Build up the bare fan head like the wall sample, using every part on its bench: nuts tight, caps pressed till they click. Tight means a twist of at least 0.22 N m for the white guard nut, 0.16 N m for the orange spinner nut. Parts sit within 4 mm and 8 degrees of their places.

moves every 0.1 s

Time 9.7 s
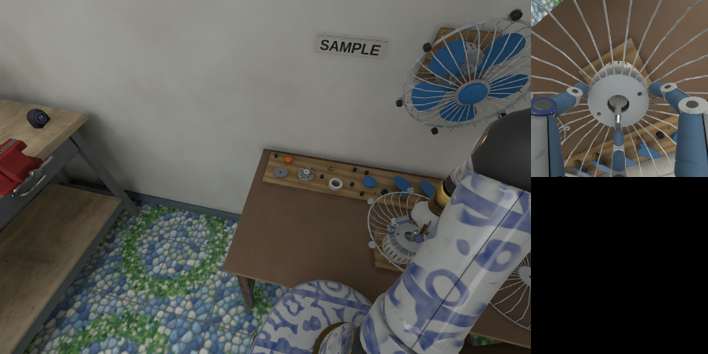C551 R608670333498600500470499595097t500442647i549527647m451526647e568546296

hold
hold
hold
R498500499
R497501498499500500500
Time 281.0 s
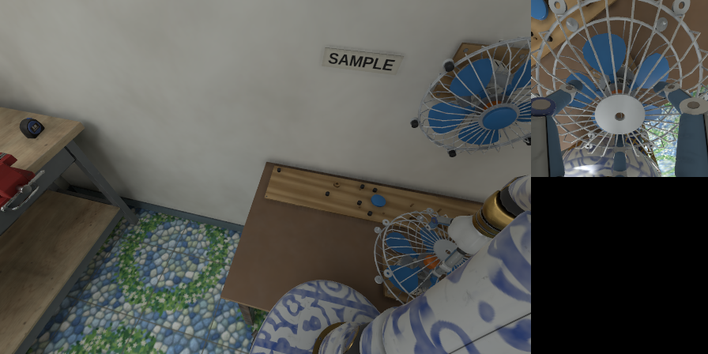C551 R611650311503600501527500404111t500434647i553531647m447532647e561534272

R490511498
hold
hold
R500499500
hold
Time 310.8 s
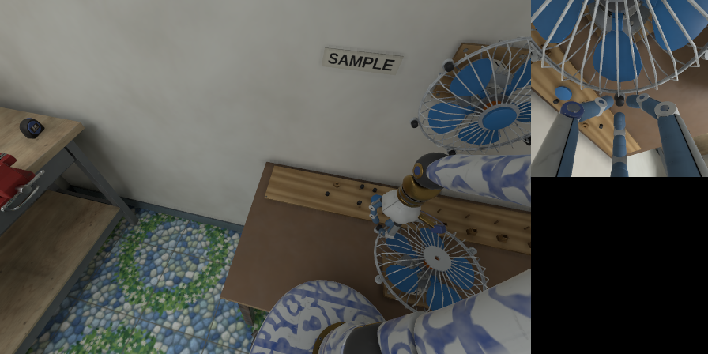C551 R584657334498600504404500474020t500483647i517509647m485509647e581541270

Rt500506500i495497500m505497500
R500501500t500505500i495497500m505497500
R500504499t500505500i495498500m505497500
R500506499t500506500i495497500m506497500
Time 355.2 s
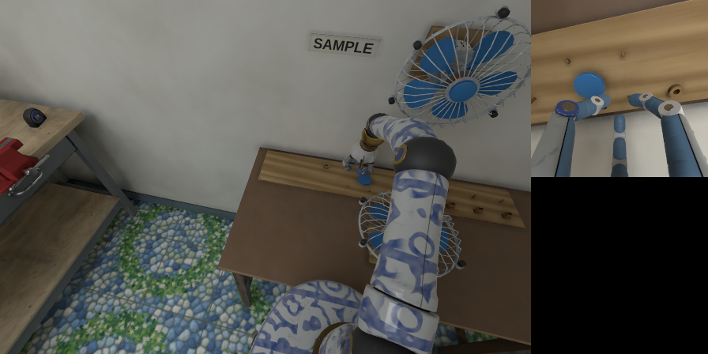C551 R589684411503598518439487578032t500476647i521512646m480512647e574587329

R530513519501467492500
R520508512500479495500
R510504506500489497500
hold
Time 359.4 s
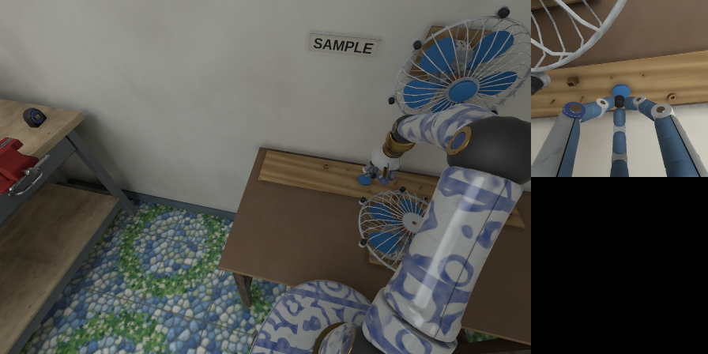C551 R598664387505598521437486576010t500484646i513508646m493504644e575559310

R540467475500520505500
R541472475499522504500t500504499
R542479472498523503500
R542486469497523502500
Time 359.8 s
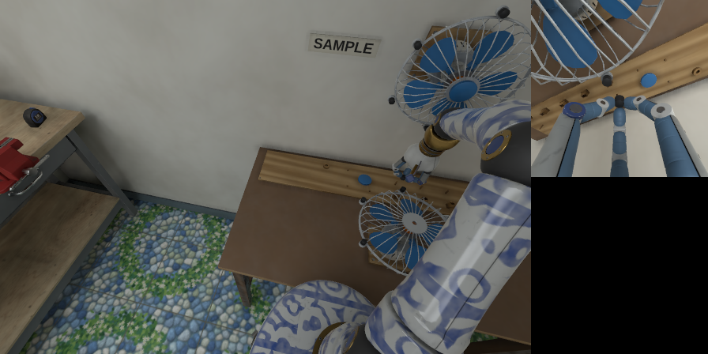C551 R613654378505598519462484591010t500484646i513508646m493504644e578553301

R541492464496524501500t500503499m500500501
R538495459495525499500i497495498m499500501
R536499456495525498500
R533502455495524497500
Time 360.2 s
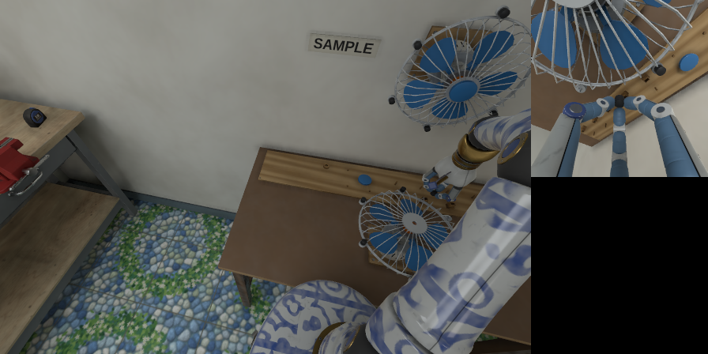C551 R630652361511599511497490599010t500484647i513508647m493504645e579551296

R529505459495521497500
R522507466496518497500
R513511479497511497500
R505514491498505498500
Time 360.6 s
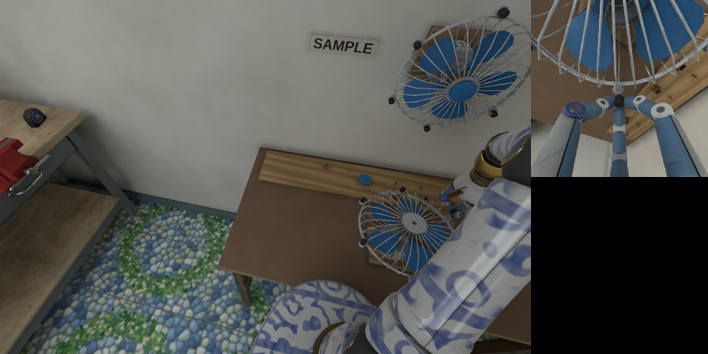C551 R639655346517599502522494597010t500484647i513508647m493504645e580550295

R502510498
hold
R500500500
hold
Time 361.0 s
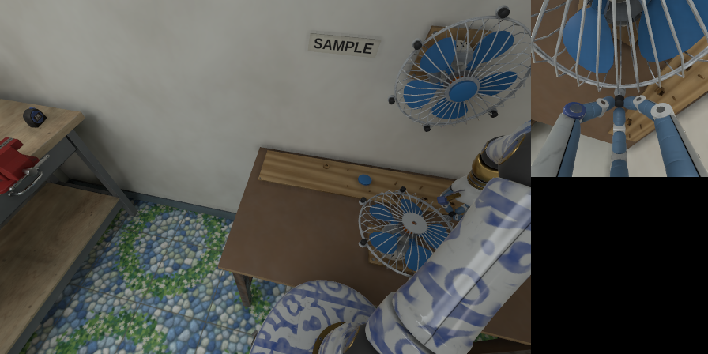C551 R640658345517599501523495597010t500484647i513508647m493504645e580551297

hold
R500501500
R499504500501500500500
R499505500
R500504500
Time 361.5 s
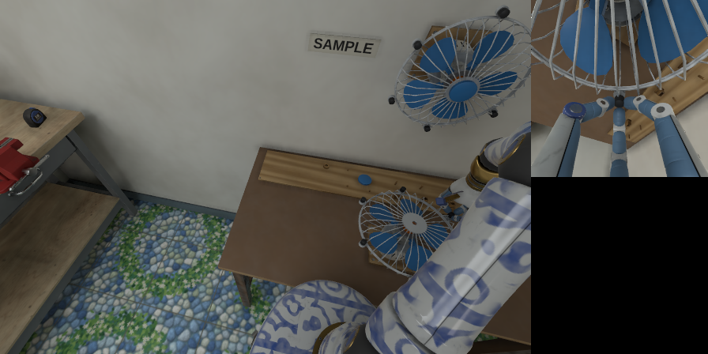C551 R640659345517598502523494597010t500484647i513508647m493504645e580552297

R500504500
R501505500
hold
R500501500
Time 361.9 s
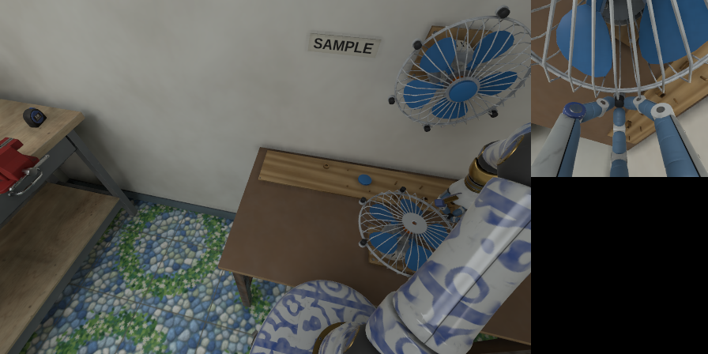C551 R640661346517598502523494597010t500484647i513508647m493504645e581552297

hold
hold
Rt500502499i498496498
Rt500501500i499499500
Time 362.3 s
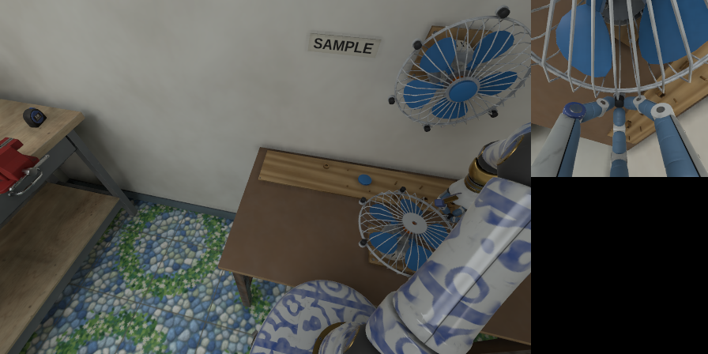C551 R640661346517598502523494597010t500484647i513508647m493504645e581552297

Rt500499500i501500500
Rt500499500i501501500m499501500
Rt500498500i502501500m498501500
Rt500497500i503501500m497502500
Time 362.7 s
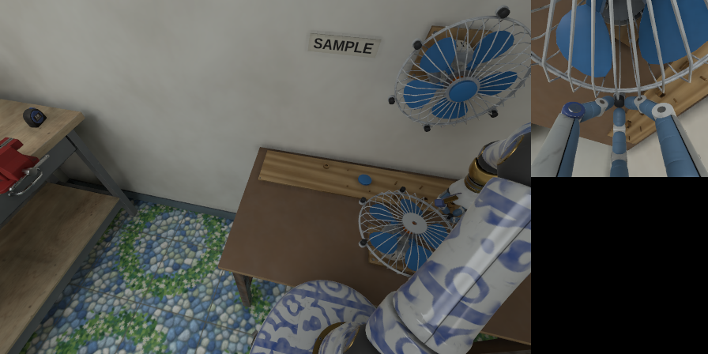C551 R640661346517598502523494597013t500482647i514509647m492504645e581552297

Rt500495500i505502500m493504501
Rt500497500m492505501
hold
Ri501500500m495503501
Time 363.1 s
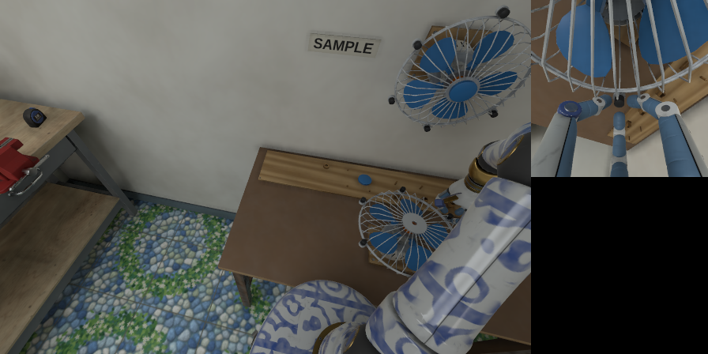C551 R640661346517598502523494597023t500479647i518511647m486508646e581552297

hold
R500496500
R499492500500500501500
R496491499500500505500
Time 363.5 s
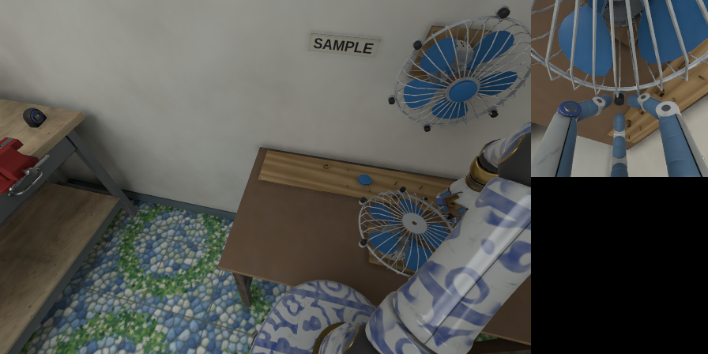C551 R640659346517599502523494597026t500479647i518511647m482510646e581552297

R495492499499500509500
R496495499500500507500
R498499500500500503500
R499500500
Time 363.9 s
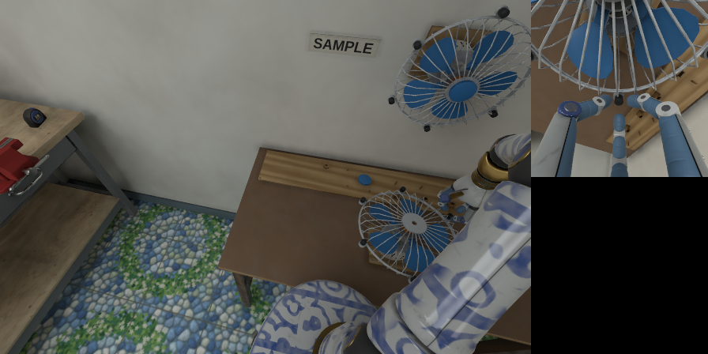C551 R638657345508600501524497597026t500479647i518511647m482510646e583552295

hold
Rt500504499i498498500m502499500
R501500499t500506499i496497500m504498500
R502500499t500506500
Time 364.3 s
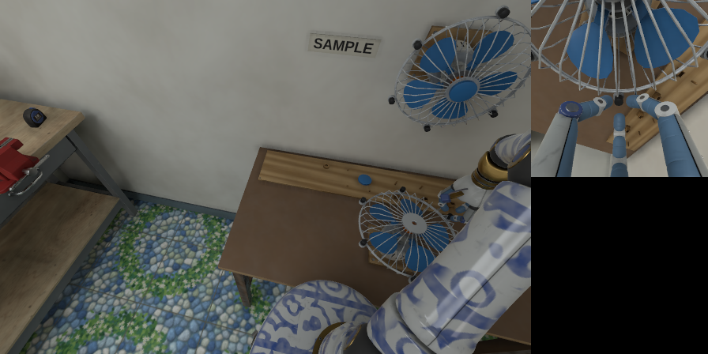C551 R638657345508600501523497597022t500482646i517509647m483510646e583552295

Rt500504500i496498500m504498500
R501501500t500504500i496498500m504498500
R500503500t500505500i496498500m504498500
R500505499i495497500m504498500
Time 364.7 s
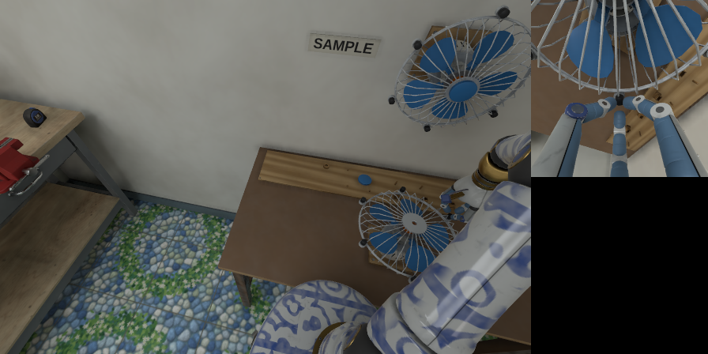C551 R638658345508600501524497597011t500487646i512507647m488507647e583553295

R500506499t500505500i495497500m504497500
R501507500t500505500i495497500m504497500
R501507500t500505500i495497500m504497500
R500508500t500505500i495497500m501500500
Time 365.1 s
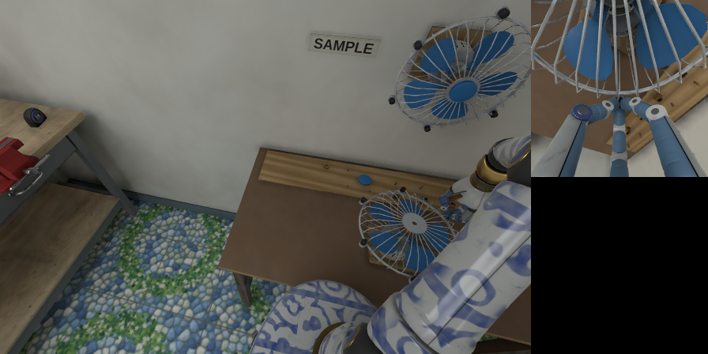C551 R639659345508600501523497597003t500491647i508505647m491505647e584553296

Rt500506496i492495495m508496495
R501508500t500506496
Rt500508496i491494495m510495495
Ri490494495m510495495
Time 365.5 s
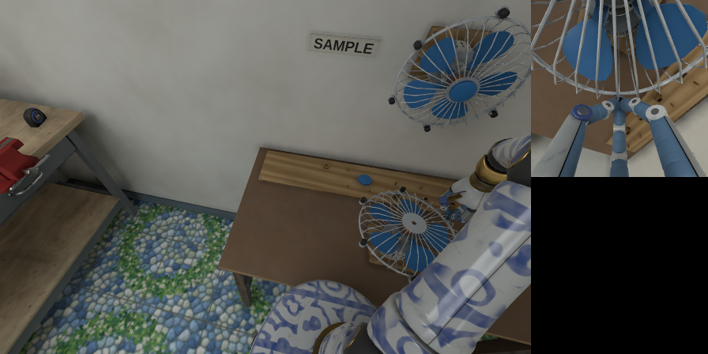C551 R638660345508600502523496597002t500492647i508505647m492504647e584553296

R501506500
R501497500t500498499i499499498m501500498
R501487500t500479501i517509501m483510501
R499478503t500467500i529516500m471517500
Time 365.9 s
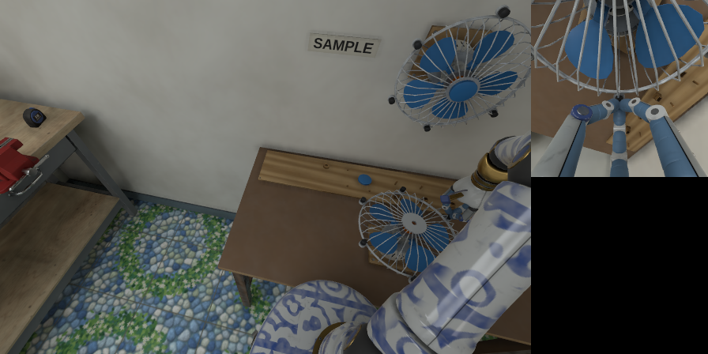C551 R638658345508600501524497597001t500492646i507505646m492504646e583552295

R493476509t500472500i529517501m471517501
R480481522t500481499
R468486533
R460489537
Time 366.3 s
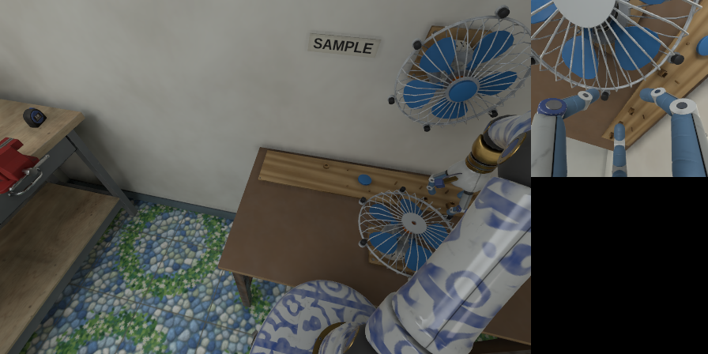C551 R632650352508600501523497597067t500459647i536521647m463521647e578550297

R458493535
R454497531
R451500528
R449502526
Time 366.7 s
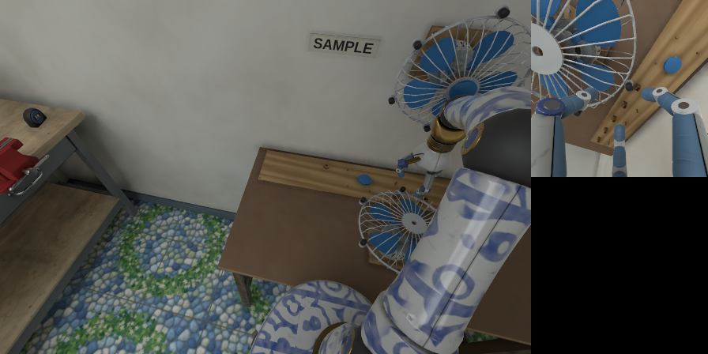C551 R611647367508600501524497597072t500456647i538522647m462522647e570550302

R449504526
R450511527
R453519528
R462529528
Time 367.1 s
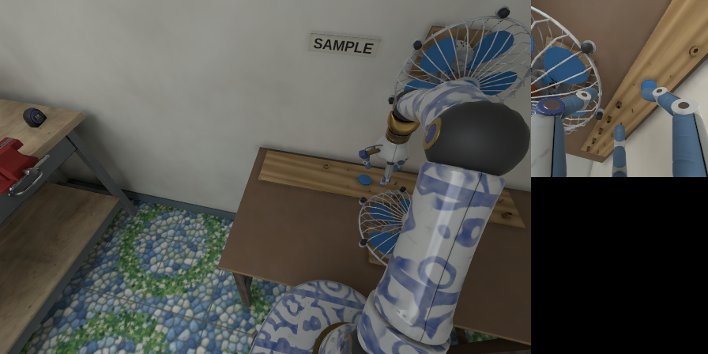C551 R590652379508600501524497597072t500456647i538522647m462522647e562553309

R471538527
R484544528
R496547528501501501500
R509546526500501502500
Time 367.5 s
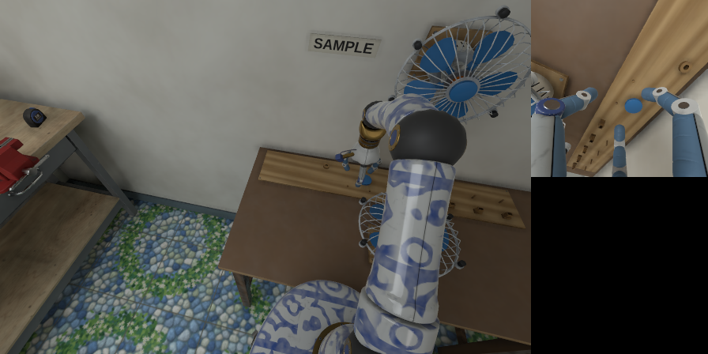C551 R582670391508600500524498597072t500456647i538522647m462522647e561566322

R520542524500500502500
R531536523501499502500
R537528523501500502500
R534518518501500502500
